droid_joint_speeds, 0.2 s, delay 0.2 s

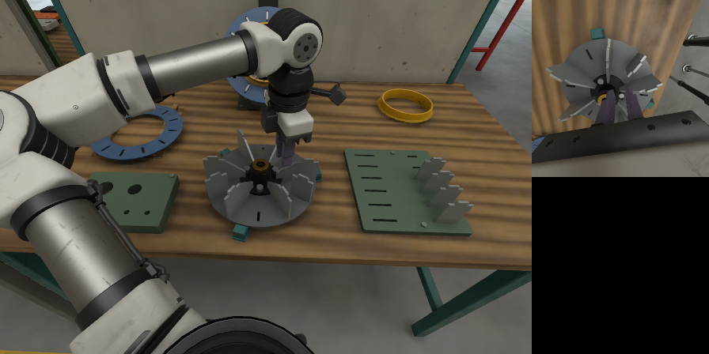R joints -39 110 75 115 66 95 7, 619 -158 136, 0 1 -100, -100 -7 0, 19. Torso joints 549. Base. Camera 247 -21 500, 66 -18 -73, -26 -97 0

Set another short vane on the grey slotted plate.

[0.65, 0.08, 0.18, -0.32, 0.03, -0.04, -0.08, 0.83, 0.000, 0.000, 0.000, 0.00]
